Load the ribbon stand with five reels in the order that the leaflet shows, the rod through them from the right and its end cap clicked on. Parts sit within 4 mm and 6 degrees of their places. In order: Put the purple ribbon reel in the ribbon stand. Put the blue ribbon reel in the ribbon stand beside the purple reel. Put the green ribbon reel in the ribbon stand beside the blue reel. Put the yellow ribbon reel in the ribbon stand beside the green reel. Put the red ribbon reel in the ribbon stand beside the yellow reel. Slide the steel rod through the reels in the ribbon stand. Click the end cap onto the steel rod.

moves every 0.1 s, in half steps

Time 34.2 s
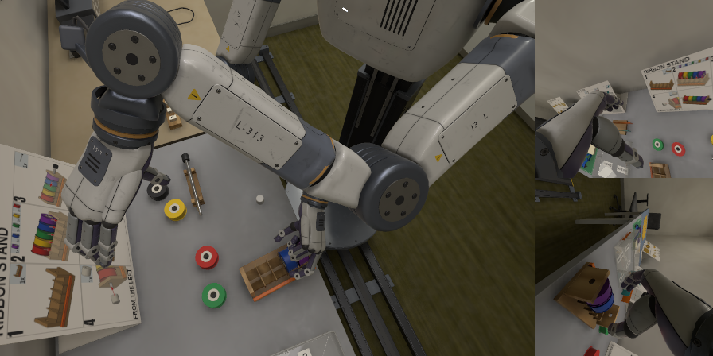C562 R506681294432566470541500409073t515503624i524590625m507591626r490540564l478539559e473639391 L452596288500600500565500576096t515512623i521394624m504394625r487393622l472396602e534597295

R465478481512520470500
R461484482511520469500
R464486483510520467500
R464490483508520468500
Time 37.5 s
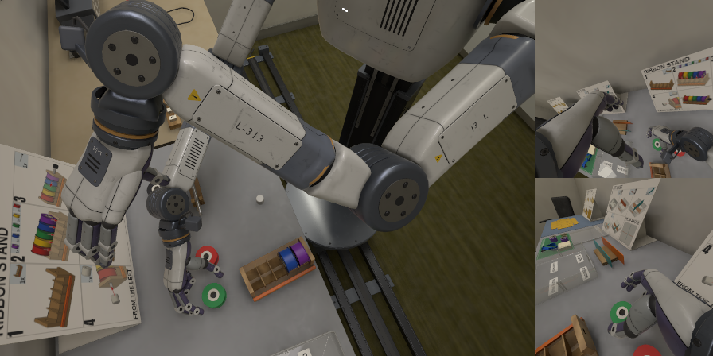C562 R460688275556577469452500412073t515503624i524590625m507591626r490540566l478539559e468635388 L452596287500600500565500576096t515512623i521394624m504394625r487393622l472396602e534597295

R500540500
R501550502501500502500
R500548500
R500540500
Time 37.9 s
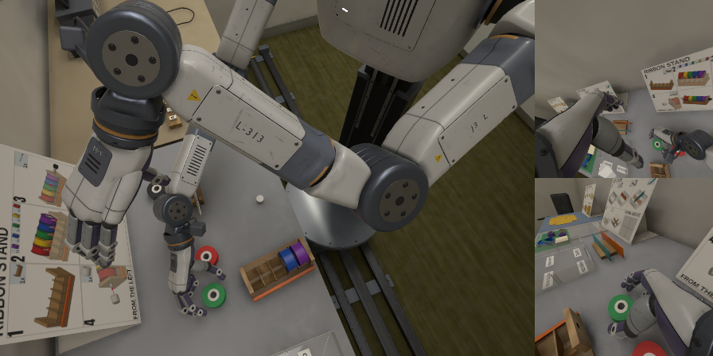C562 R460696275556577470452500412073t515503624i524590625m507591626r490540566l478539559e471635385 L452596287500600500565500576096t515512623i521394624m504394625r487393622l472396602e534597295

R500530500
R500516500
hold
hold
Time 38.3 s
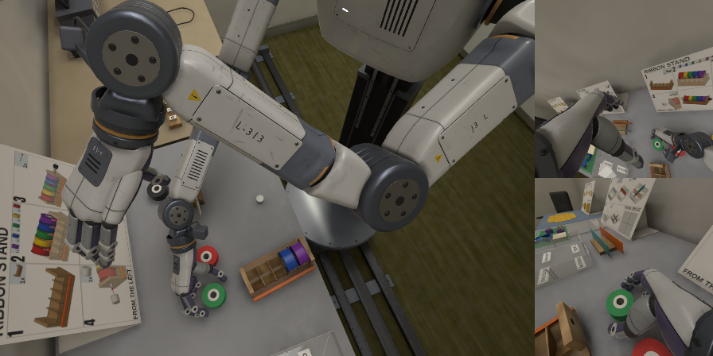C562 R460700275556577469452500412073t515503624i524590625m507591626r490540566l478539559e473635382 L452596287500600500565500576096t515512623i521394624m504394625r487393622l472396602e534597295

hold
Rt500512500i500487500m500488500
hold
Rt500512500i500488500m500488500
Rt500510500i500489500m500487500
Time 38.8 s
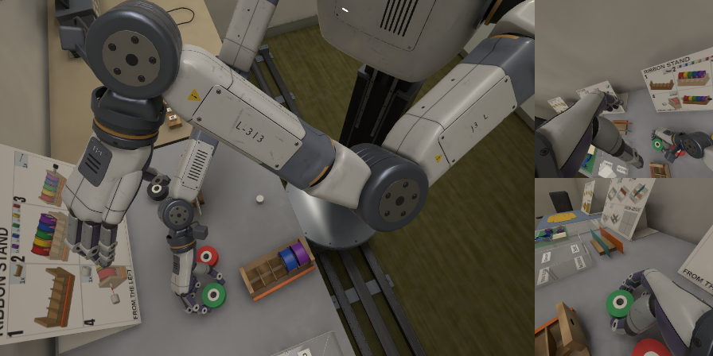C562 R460700275556577469452500412052t515512625i524579625m507579626r490540566l478539559e473635383 L452596287500600500565500576096t515512623i521394624m504394625r487393622l472396602e534597295

Rt500503500i500498500m500499499
Rt500509499i499497499m499498498r500501498l501501498
Rt501516498i499496499m499497498r500500497
Rt501515498l501501497
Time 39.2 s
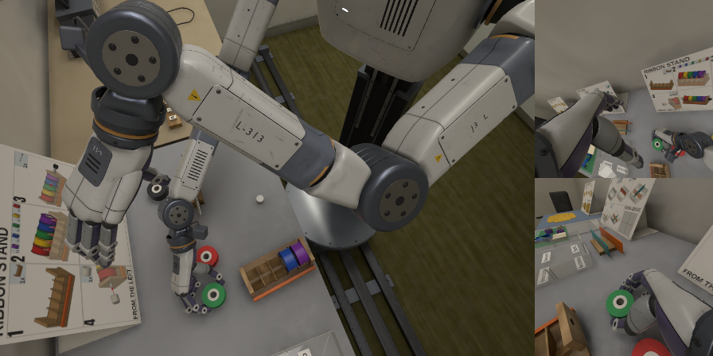C562 R460700275556577470452500412051t515514624i524579625m506579625r490540563l479540558e473635383 L452596287500600500565500576096t515512623i521394624m504394625r487393622l472396602e534597295

R502486499500498503500t501515498i499491499m500492499r500500497
R506460501501494504500i499490499r500500497l500500498
R514438505506490511500l500500498
R523432507509484518500r500500497l500500498
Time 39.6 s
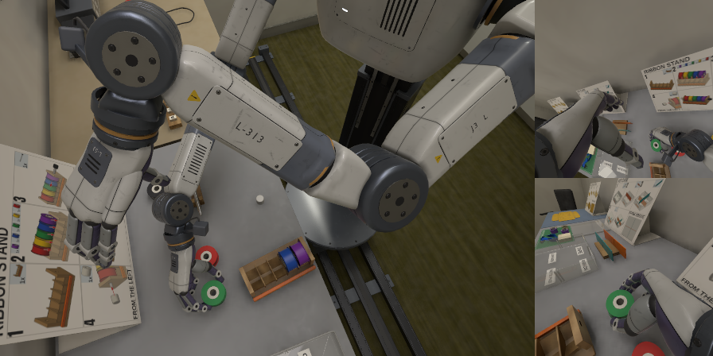C562 R462692276553581474456500410050t515513624i524578625m506578625r490540560l479540555e470635386 L452596287500600500565500576096t515512623i521394624m504394625r487393622l472396602e534597295

R532436508511480524500
R536444507511476527500r500501497l500501498
R537452509510476530500e475484507
R536458510510476530500
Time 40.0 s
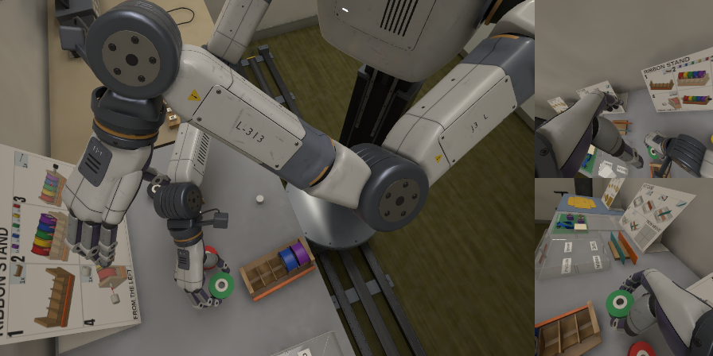C562 R468682278539591487471499404050t515513624i524578625m506578625r490541558l479541553e465633390 L452596287500600500565500576096t515512623i521394624m504394625r487393622l472396602e534597295

R537464512508476529500r499501499l500501498
R539468511508474529500
R539472511506474531500
R537474512505476532500r500501499
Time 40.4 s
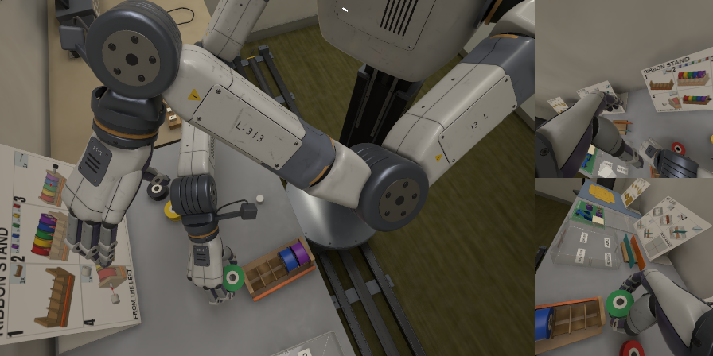C562 R475676281520598497487499401050t515513624i524578625m506578625r490542557l478542551e462631389 L452596287500600500565500576096t515512623i521394624m504394625r487393622l472396602e534596295

R538478513505476532500
R537480512502476532500
R537484512500476530500
R539488515499474531500
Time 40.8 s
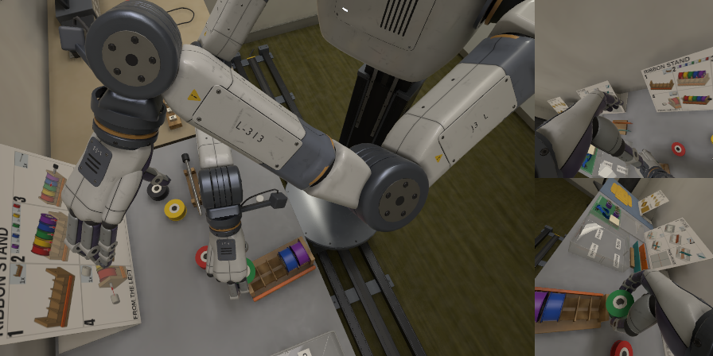C562 R482672283498600499504499400050t515513624i524578625m506578625r490542556l478542551e461629388 L452596287500600500565500576096t515512623i521394624m504394625r487393622l472396602e534596295

R539492515499476531500
R539496515497476532500
R540498512496476531500
R538502513493476531500
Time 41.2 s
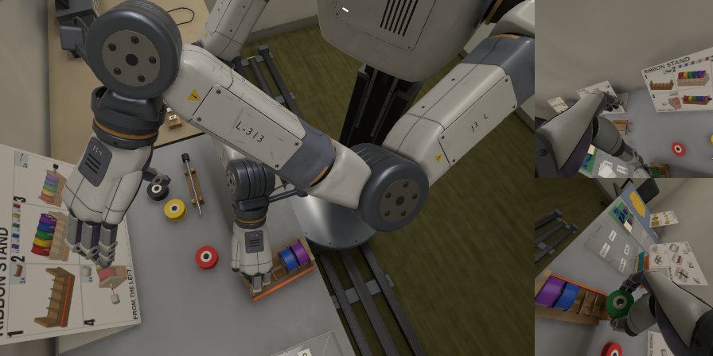C562 R489671286477597495521500402050t515513624i524578625m506578625r490542556l478542551e462630388 L452596287500600500565500576096t515512623i521394624m504394625r487393622l472396602e534596295

R539506515493474531500
R539512518490476530500
R536518517490476530500
R535526516489478529500
